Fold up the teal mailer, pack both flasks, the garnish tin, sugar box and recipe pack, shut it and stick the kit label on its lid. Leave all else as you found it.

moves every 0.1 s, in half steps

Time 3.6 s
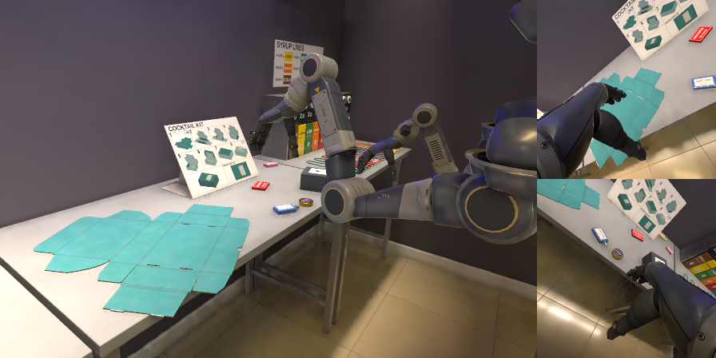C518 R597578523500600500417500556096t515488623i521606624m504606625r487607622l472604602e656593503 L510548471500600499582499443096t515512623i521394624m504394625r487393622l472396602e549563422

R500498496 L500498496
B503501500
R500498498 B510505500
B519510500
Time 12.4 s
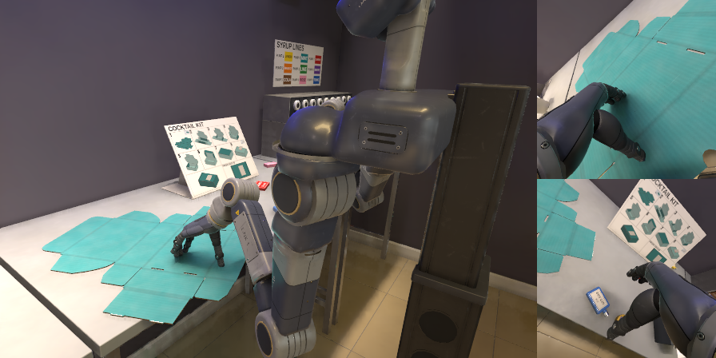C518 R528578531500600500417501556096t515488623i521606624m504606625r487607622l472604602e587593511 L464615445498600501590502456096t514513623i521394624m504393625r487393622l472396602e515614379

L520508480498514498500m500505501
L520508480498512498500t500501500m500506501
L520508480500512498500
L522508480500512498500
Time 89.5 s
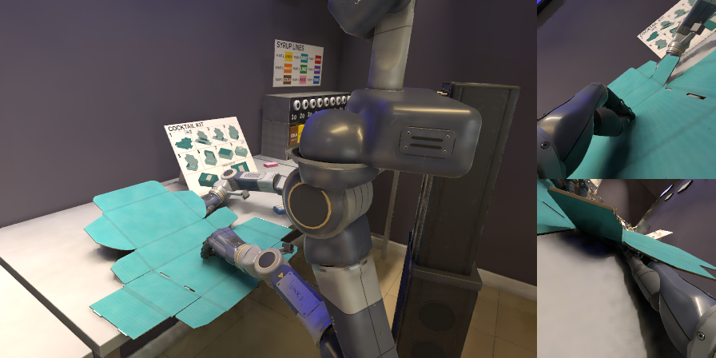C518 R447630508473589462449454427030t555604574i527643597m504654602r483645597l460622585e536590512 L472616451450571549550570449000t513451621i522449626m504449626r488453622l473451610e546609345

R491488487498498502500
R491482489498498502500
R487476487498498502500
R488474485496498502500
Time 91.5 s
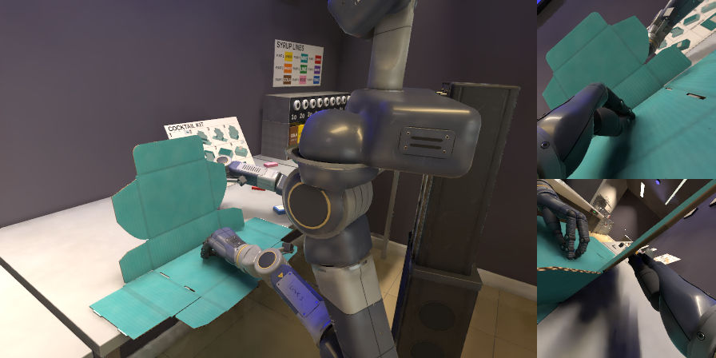C518 R449609484478585452465447423029t554605575i527643597m504654602r483645597l460622585e538592510 L472616451450571549550570449000t513451621i522449626m504449626r488453622l473451610e546609345

R524492480500494500500t504499499e516506502
R522494484500496500500
R515496488t505499499
R509498493t506499499
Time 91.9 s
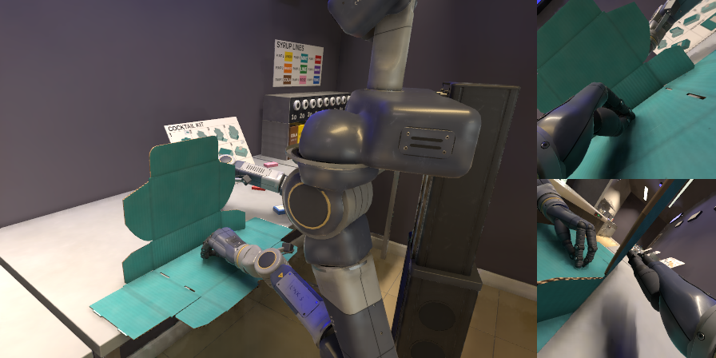C518 R453608481479585452467448422029t554605574i527643597m504654602r483645597l460622585e541594510 L472616451450571549550570449000t513451621i522449626m504449626r488453622l473451610e546609345

hold
hold
hold
Rt504499500
hold
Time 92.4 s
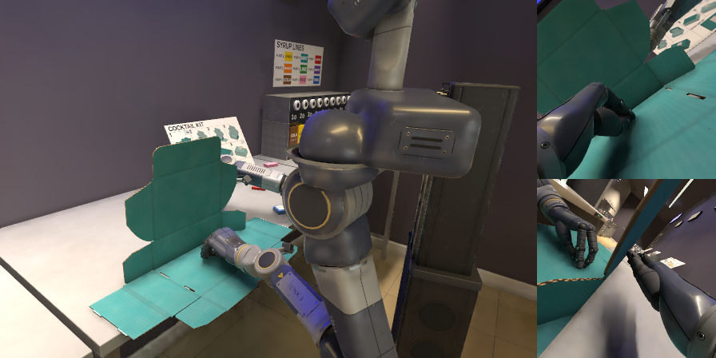C518 R453608480480585452467447422029t555604574i527643597m504654602r483645597l460622585e541594510 L472616451450571549550570449000t513451621i522449626m504449626r488453622l473451610e546609345

Rt504498500
Rt505498500
R502500498
R504502496
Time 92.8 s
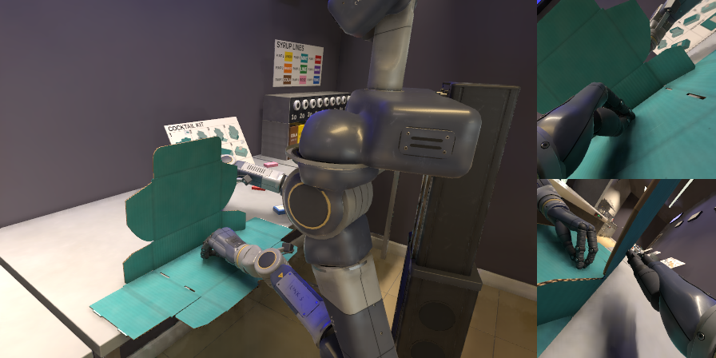C518 R454608480480585452467447422029t556604574i527643597m504654602r483645597l460622585e541594510 L472616451450571549550570449000t513451621i522449626m504449626r488453622l473451610e546609345

R507502495
R511502493
R515502490t503498501
R517502488500498502500
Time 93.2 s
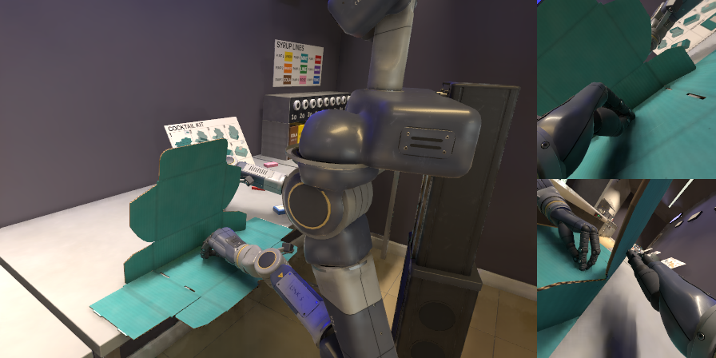C518 R456608479480585451466447422029t555605574i527643597m504654602r483645597l460622585e543596509 L472616451450571549550570449000t513451621i522449626m504449626r488453622l473451610e546609345

R516502486
R516502486 L500518500
R516504484
R518504484
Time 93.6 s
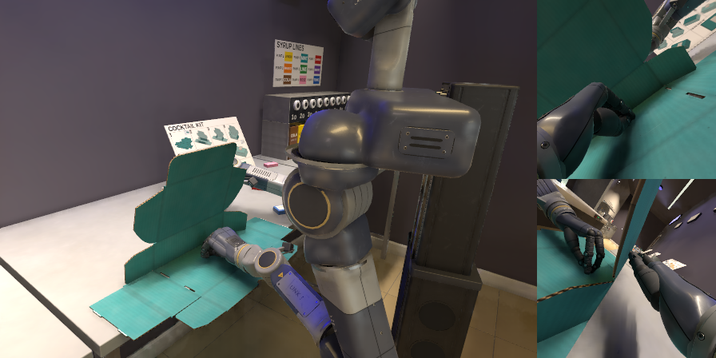C518 R458608477480584450467446422028t551606574i527643597m504654602r483645597l460622585e546598507 L472616451450571549550570449000t513451621i522449626m504449626r488453622l473451610e546609345

R518506484 L498518500
R518508484t510496501
R516508484
R514508485t513494502 L498520500
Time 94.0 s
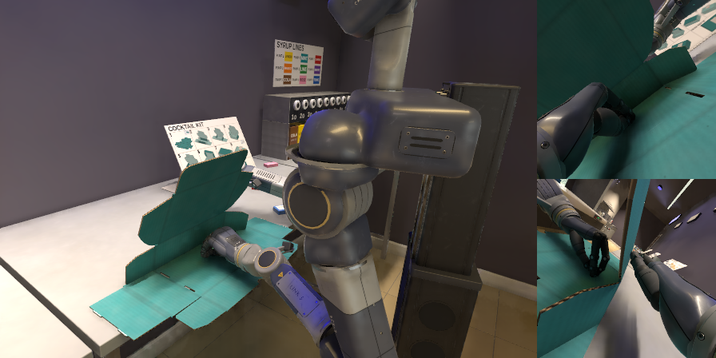C518 R462609475480584450466446423026t548607573i527643597m504654602r483645597l460622585e548600505 L472615451450571549550570450000t513451621i522449626m504449626r488453622l473451610e546609345

R511508487t515493502
Rt517492502 L498520500
Rt518492503 L498518500
hold
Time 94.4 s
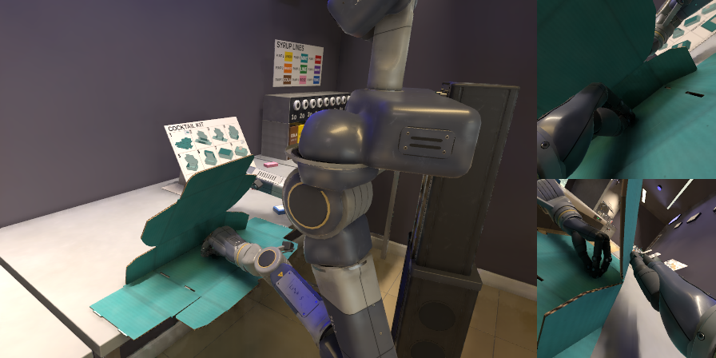C518 R462609475480584450466446423027t549606573i527643597m504654602r483645597l460622585e549601505 L472615451450571549550570449000t513451621i522449626m504449626r488453622l473451610e546609345

Rt517491503
Rt517491503
L498518500
Rt518491503
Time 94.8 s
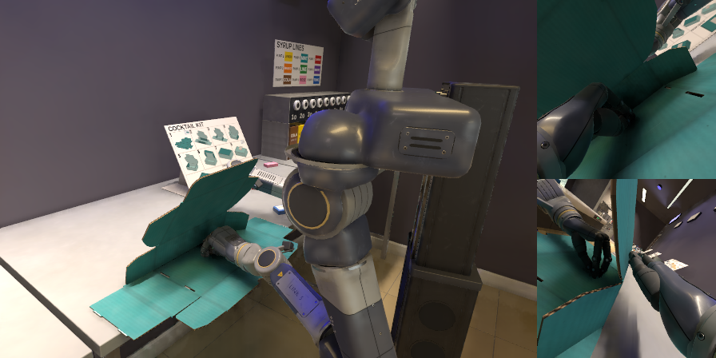C518 R462609474480584450466446423028t550605573i527643597m504654602r483645597l460622585e549601505 L472615451450571549550570449000t513451621i522449626m504449626r488453622l473451610e546609345

Rt518491503
Rt517491503
Rt515492503
Rt514492503
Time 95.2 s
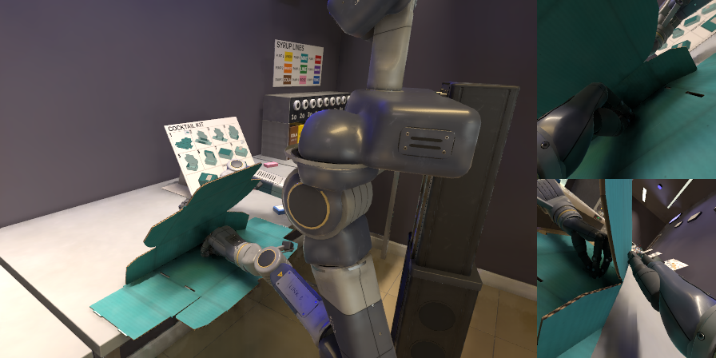C518 R462609474480584450466446423029t552604574i527643597m504654602r483645597l460622585e549601505 L472615451450571549550570449000t513451621i522449626m504449626r488453622l473451610e546609345

hold
R502506498
R496504502507498507500t513493503
R487502509t512494503
R478502516507496507500t510495503
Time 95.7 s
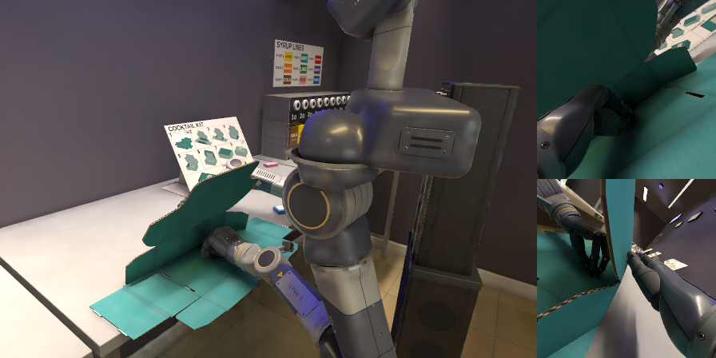C518 R461609475479585451466447422030t553604574i527643597m504654602r483645597l460622585e548600506 L472615451450571549550570449000t513451621i522449626m504449626r488453622l473451610e546609345

R472504519t508495503
R470504519t507496502
R468506519t505497501e476478518
R468508519t503498501 L500512500
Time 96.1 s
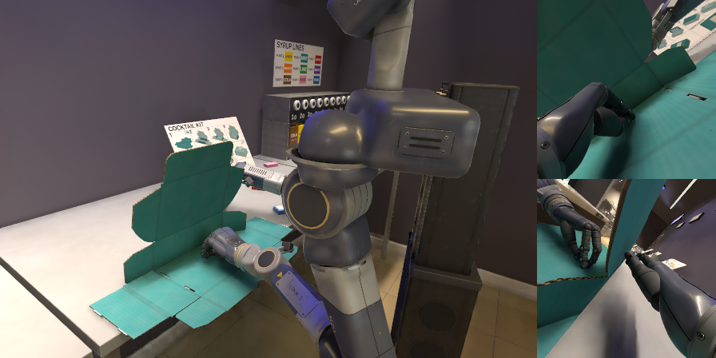C518 R454609480479585452468448421032t558601576i527643597m504654602r483645597l460622585e542595509 L472616451450572549551570449000t513452622i522450626m504450626r488453622l473451610e546609345

R473506523t500500501 L500514500
R481506526t498501500 L500516500
R493504529502504502500t498501500
R507502533t500501499
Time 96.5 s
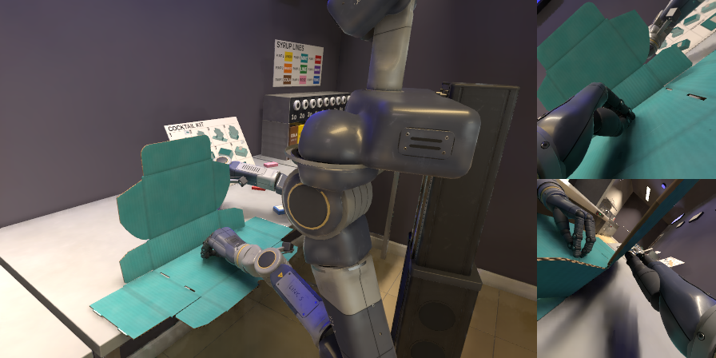C518 R450611486478586453468448421031t555602577i527643597m504654602r483645597l460622585e538592511 L472616451450572549551570449000t513452622i522450626m504449626r488453622l473451610e546609345

R515502532500504502500t500501499
R512500523500504500500t499501498 L498518500
R508500515t500501497
R503500506t500501497
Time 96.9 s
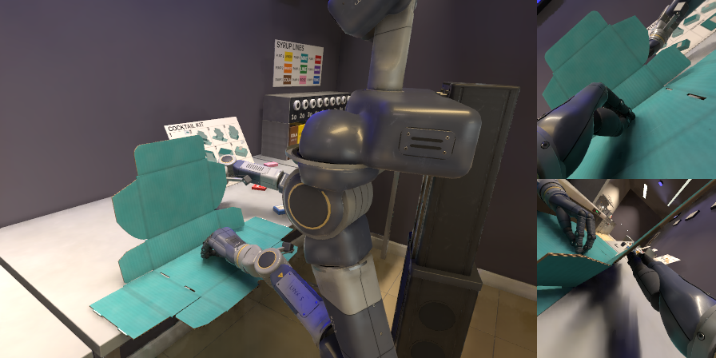C518 R452611491476585454466448421029t552604575i527643597m504654602r483645597l460622585e540592512 L472616451450571549550570449000t513451621i522450626m504449626r488453622l473451610e546609345

Rt502501498
Rt502500499
Rt500500499
Rt499500500
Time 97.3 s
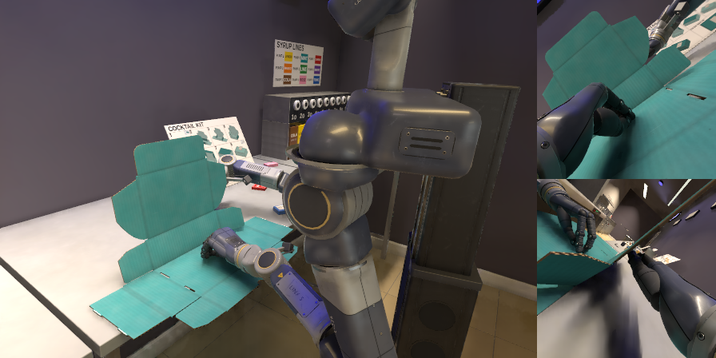C518 R452611492477586454466448421029t552605573i527643597m504654602r483645597l460622585e540592512 L472616451450571549550570449000t513451621i522450626m504449626r488453622l473451610e546609345

hold
Rt502499500
Rt501500500
hold
Rt501500501
Rt500500501
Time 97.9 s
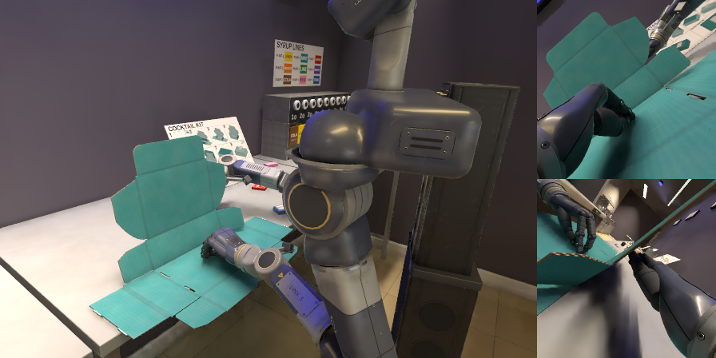C518 R452611492477585454466448421028t551605574i527643597m504654602r483645597l460622585e540592512 L472616451450571549550570449000t513451621i522450626m504449626r488453622l473451610e546609345

hold
Rt499500500
hold
hold
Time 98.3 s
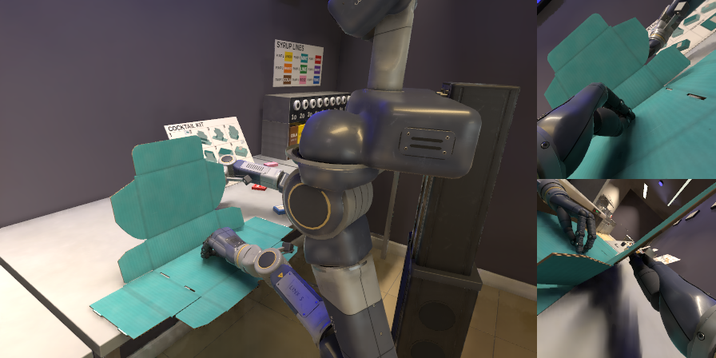C518 R452611492477586454466448421028t550606574i527643597m504654602r483645597l460622585e540592512 L472616451450571549550570449000t513451621i522450626m504449626r488453622l473451610e546609345

Rt499500500
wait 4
Rt501500500
hold
hold
hold
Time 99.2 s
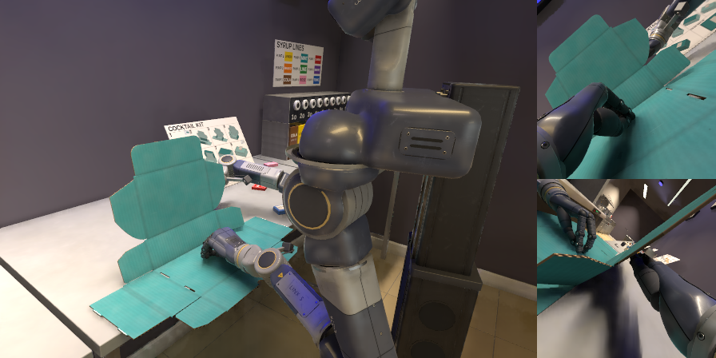C518 R452611492477586454466448421027t548606574i527643597m504654602r483645597l460622585e540592512 L472616451450571549550570449000t513451621i522450626m504449626r488453622l473451610e546609345

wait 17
Rt502500499
hold
hold
hold
hold
Rt501500500
hold
hold
Rt502499500
hold
hold
hold
hold
Rt501500500
hold
Rt500500501
hold
hold
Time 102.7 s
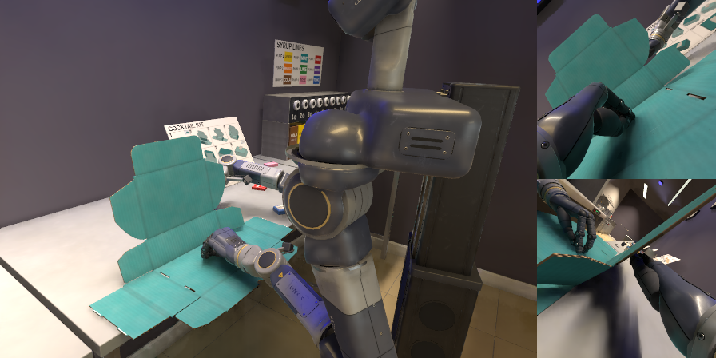C518 R452611492477586454466448421027t548606575i527643597m504654602r483645597l460622585e540592512 L472616451450571549550570449000t513451621i522450626m504449626r488453622l473451610e546609345

Rt501500500
Rt502499500
Rt503499500
Rt505498500
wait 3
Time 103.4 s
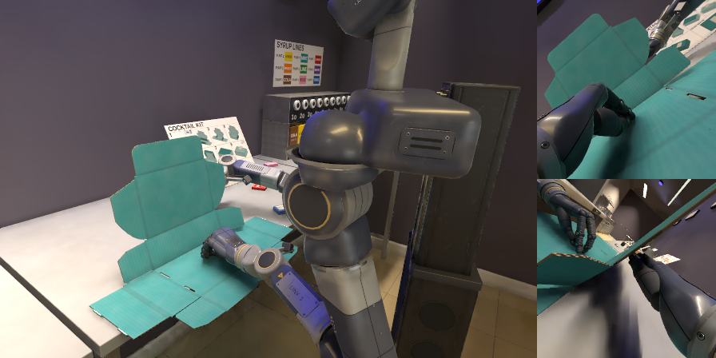C518 R452611492477586454466448421029t550605575i527643597m504654602r483645597l460622585e540592512 L472616451450571549550570449000t513451621i522450626m504449626r488453622l473451610e546609345

R495502510498502500500t502500499
R488506521498506500500
R488512535500508498500t500501499
R493514546502508496500
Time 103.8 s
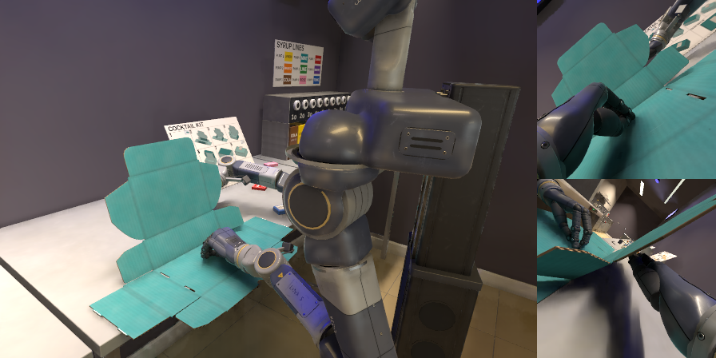C518 R450613496476585454463448423028t551605574i527643597m504654602r483645597l460622585e538590513 L472616451450571549550570449000t513451621i522450626m504449626r488453622l473451610e546609345

R503514549502508496500
R513514550504506498500t502499500e508486515
R523512551504504498500t504499501
R527508549504504498500t504499501
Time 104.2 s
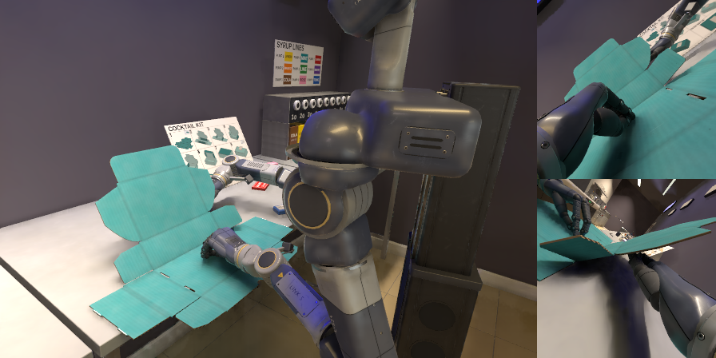C518 R452616507476587457458450424028t552605574i527643597m504654602r483645597l460622585e539587516 L472616451450571549550570449000t513451621i522450626m504449626r488453622l473451610e546609345

R529506547
R529506545502502498500
R529506545502502498500t497501500
R529504545504502498500t496502500
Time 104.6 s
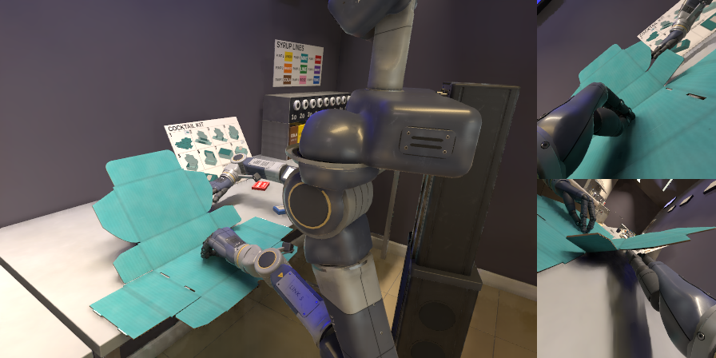C518 R459617518475588459456452424029t555604574i527643597m504654602r483645597l460622585e541586518 L472616451450571549550570449000t513451621i522450626m504449626r488453622l473451610e546609345

R532500544504504496500t497501500
R536498540504504496500t501500500
R538496538504506496500e529492515
R538494536504506496500
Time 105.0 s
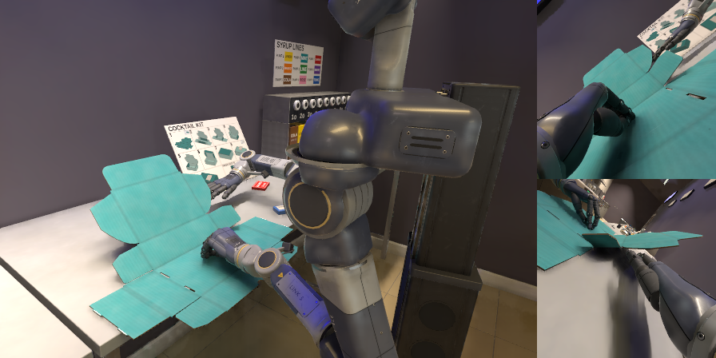C518 R466617527476589463453455424029t555604574i527643597m504654602r483645597l460622585e546584521 L472616451450571549550570449000t513451621i522450626m504449626r488453622l473451610e546609345

R538494538504506496500t502499500
R536494536504504496500t501500500
R531494529504504498500t501500500
R522496520502502498500
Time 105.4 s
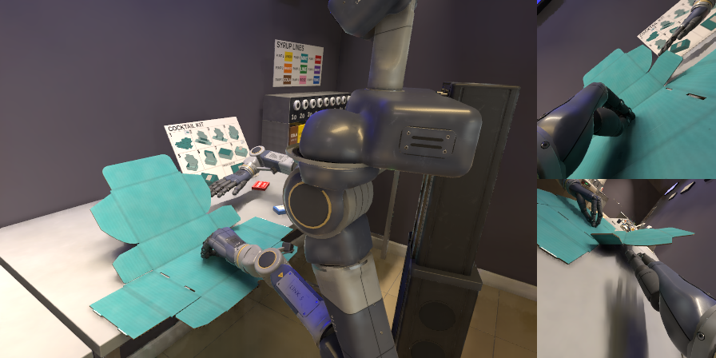C518 R474616535476591466449459425030t556604574i527643597m504654602r483645597l460622585e551583523 L472616451450571549550570449000t513451621i522450626m504449626r488453622l473451610e546609345

R511498509t499500500
hold
hold
hold
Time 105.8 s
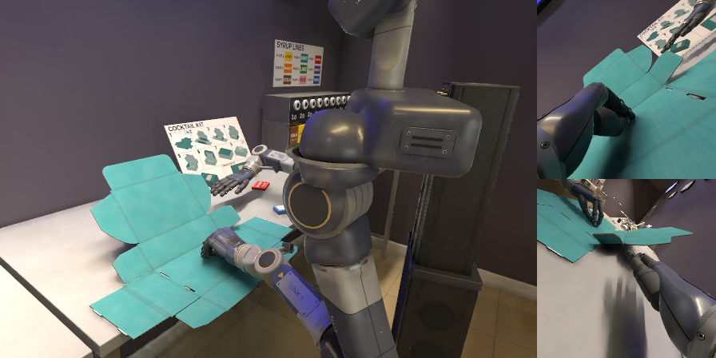C518 R476616537476591467449459425029t555604574i527643597m504654602r483645597l460622585e552582523 L472616451450571549550570449000t513451621i522450626m504449626r488453622l473451610e546609345

R511498491502502498500 L502506498
R524496482 L507496495500502496500
R537494474504502498500 L524494482
R550490467504502496500 L541496470t502502501i499502499m500501499r500497500l500498500
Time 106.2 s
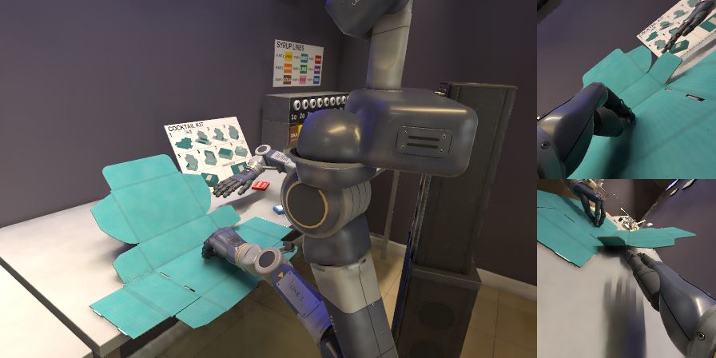C518 R480615534477592469447461424030t555604574i527643597m504654602r483645597l460622585e558587521 L474616450451572549551569449000t513453622i522450626m504450626r488453622l473451610e548608343

R556488464504502496500e555528476 L550498465i499502499l500496500
R556488464504504496500 L550498465t503500501i499503499r500497500
R554490466505504494500 L546500467t503499500m501502498
R554490466505502494500 L542502468e542462468
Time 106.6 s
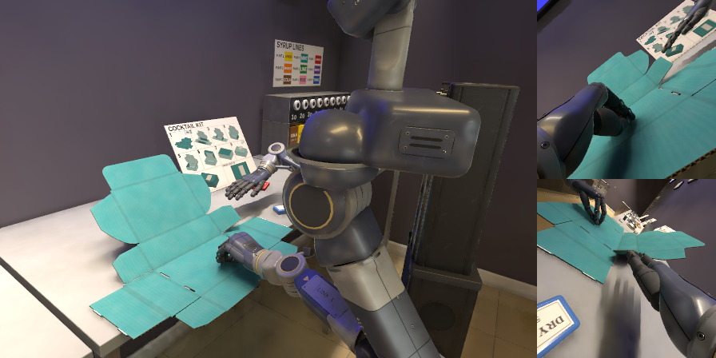C518 R492613527479594473444466425030t555604574i527643597m504654602r483645597l460622585e569593515 L484615442451572549551569449000t513452622i521450626m503449626r488449622l473448609e561600337

R554490466504502496500e551512475 L531510475t503498499i499504498
R554490466504502496500 L518516486t503494498i499507497m500504498
R552490463505502494500e544514468 L507514493t504492497i499509496m500505497
R550492463505502494500 L502514496t503496499m501508498r500504500l500504500
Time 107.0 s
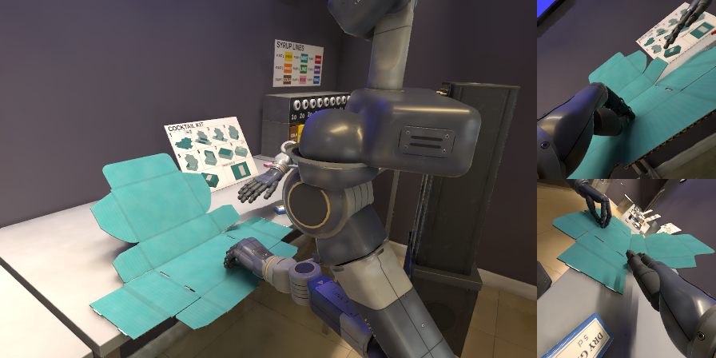C518 R504611520482596478441471424030t555604574i527643597m504654602r483645597l460622585e579597508 L489617439451572550551570449000t513450621i522450625m503446626r488449622l473448610e561596332

R550492461504502496500 L500514496t503502501i499506498m501507498
R545492457502504496500 L502516496
R530494449 L500516498
R514498443500502498500e509522457 L500514498i499503499m501505497r500496500l500496500
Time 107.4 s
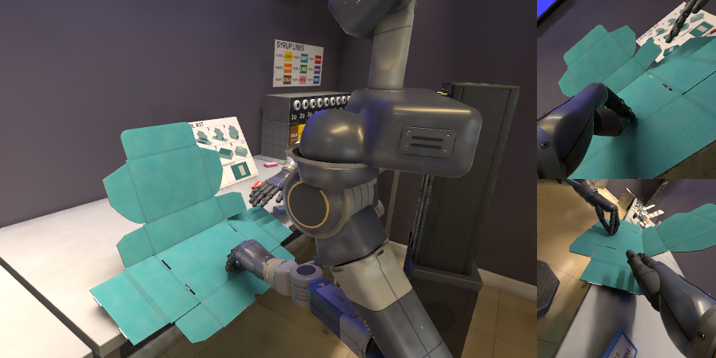C518 R514610511483597480439474425030t555604574i527643597m504654602r483645597l460622585e584602498 L489618439451572549550570449000t512452622i522451625m503447627r488453622l473451610e560597331

R503500450 L498512498t503499500
R502498464500502500500 Lt503498499i499504498r500497500
R500498480 Lt503496499i498505498m500505498
Lt504494498i498506497m500506497
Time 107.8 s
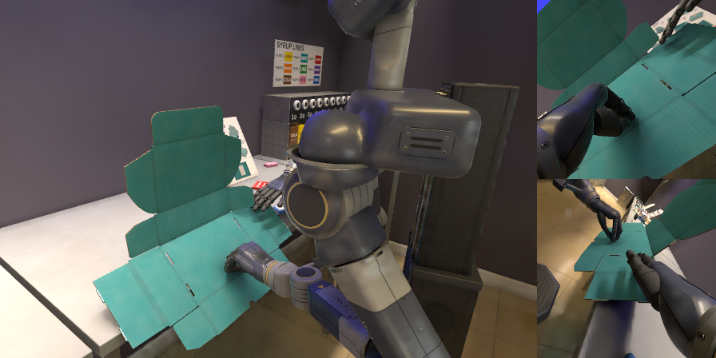C518 R514610503483597481438475426030t555604574i527643597m504654602r483645597l460622585e584605491 L489619439451572549551569449000t512452622i522450625m504448626r488449622l472447610e560597331

L500502500t504493498i499507497
Lt504492497m501506497
R502500498 Lt504492497i499508497
R510498499 Lt504491496m501507497
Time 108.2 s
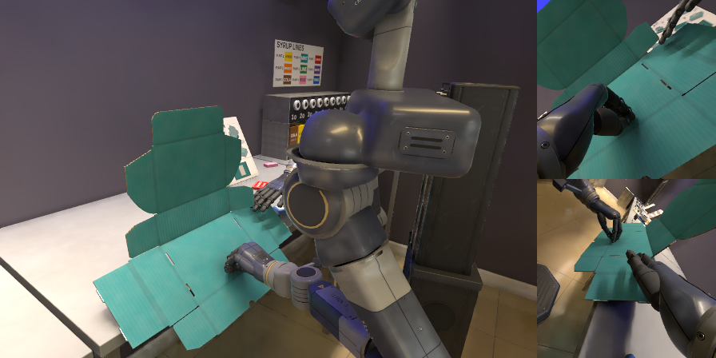C518 R514610503483597481438474426030t555604574i527643597m504654602r483645597l460622585e584605491 L489619439451572549551569449000t512451622i522451625m504448626r488449622l472447610e560597331

R520496502 Lt504490496i498509497
R530492503500498500500
R536486500e519494496 Lt504491496i499508496
R531478495 Lt504494497i499507497m501506497
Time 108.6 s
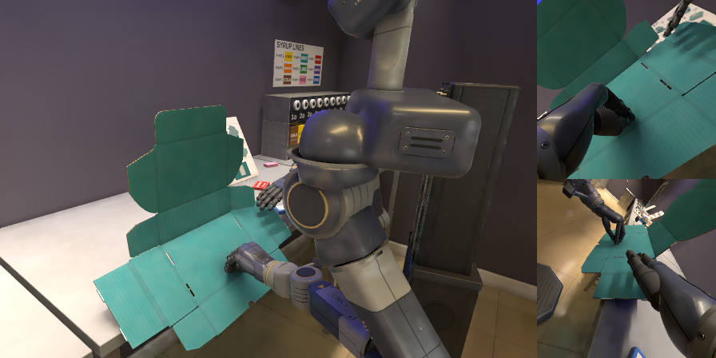C518 R520608503483597481439474425030t555604574i527643597m504654602r483645597l460622585e587605490 L489619439451572549551569449000t512451622i521451625m503448626r488449622l472447610e560597331

R515480494 Lt505491497i499507497
R503490494 Lt505484493i498511495m501509496
Lt506483492m501509495
Lt505487494i499510496m501508496
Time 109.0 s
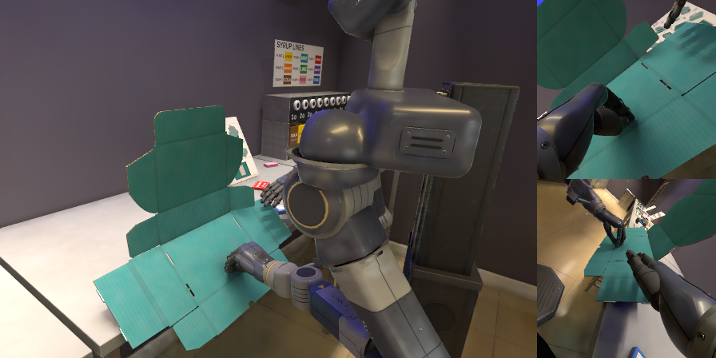C518 R522605502483597481439474425030t555604574i527643597m504654602r483645597l460622585e588604490 L489620439451572549551569449000t511451621i519452625m503447626r488449622l472447610e560597331

R500500500 Lt506486494i500510496
Lt506485493i500511495
Lt506487494i500510496
Lt506486493i500510495
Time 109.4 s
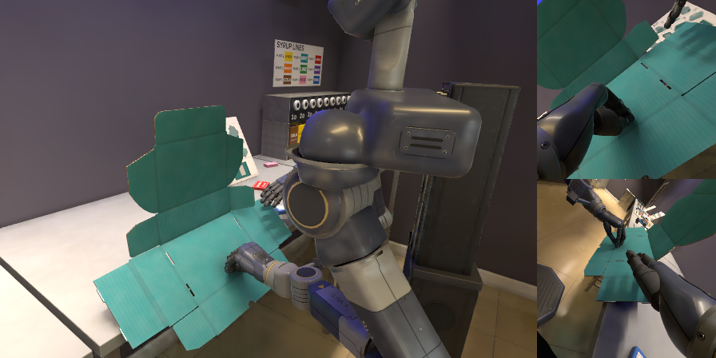C518 R522605502483597481439474425030t555604574i527643597m504654602r483645597l460622585e588604490 L489620439451572549551569449000t511451621i520452625m503447626r488449622l472447610e560597331

Lt506485492m501509495
Lt506484492i499510495
Lt507476487i499515493m502511494
Lt508476486i499515492m502512494
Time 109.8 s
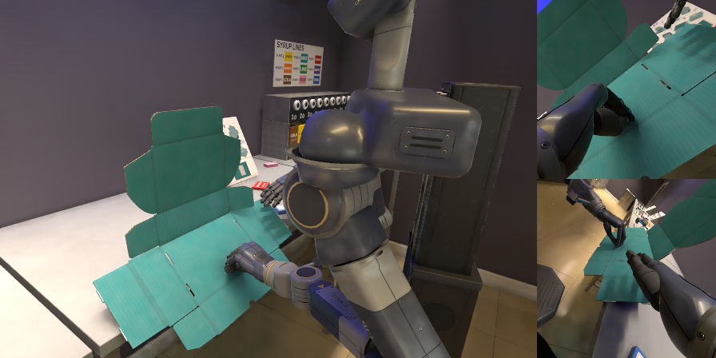C518 R522606502483597481439474425030t555604574i527643597m504654602r483645597l460622585e588604490 L489619439451572549551569449000t511450621i520453624m503447626r488449622l472447610e560597331

Lt508475485i499515492
R497496494498498500500 Lt507475485i498515492
R493490487496498502500e503496506
R488486481496498504500
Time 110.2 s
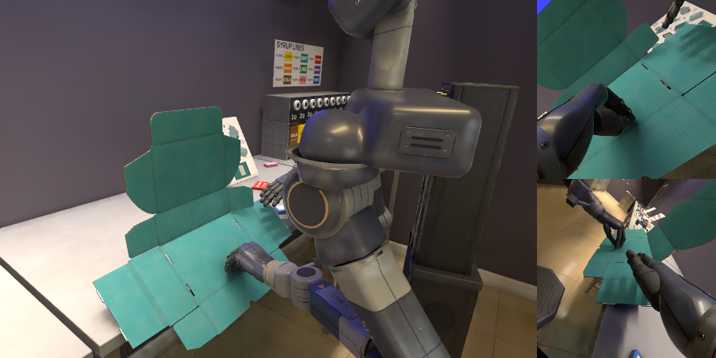C518 R521605501483596479439473425030t555604574i527643597m504654602r483645597l460622585e588604491 L489619439451572549551569449000t512449621i521454624m503447626r488449622l472447610e560597331

R482482476493496505500 L498502498
R475486475493496505500
R468490480494498503500
R471494487496500504500
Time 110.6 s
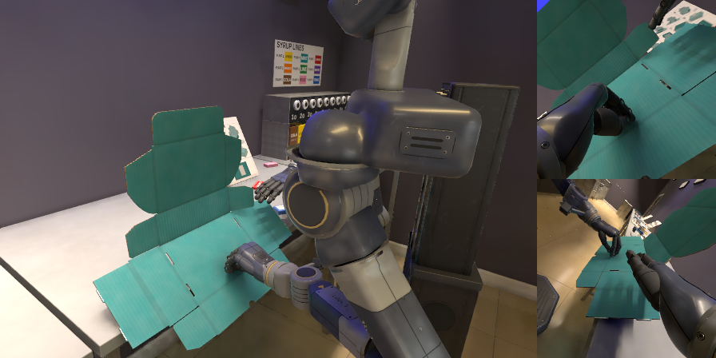C518 R516602496481595474442468425030t555604574i527643597m504654602r483645597l460622585e586604492 L489619439451572549551569449000t512449621i521454624m503447626r488449622l472447610e560597330

R479498492
R484500498
R487500505
R485502510
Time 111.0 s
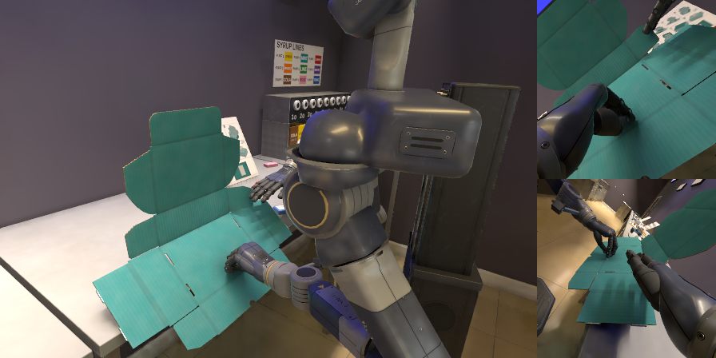C518 R512601496480594473442467426030t555604574i527643597m504654602r483645597l460622585e584604494 L489619439451572549551569449000t512449621i521454624m503447626r488449622l472447610e560597330

R480504514
R478504518
R478502520
R478502520
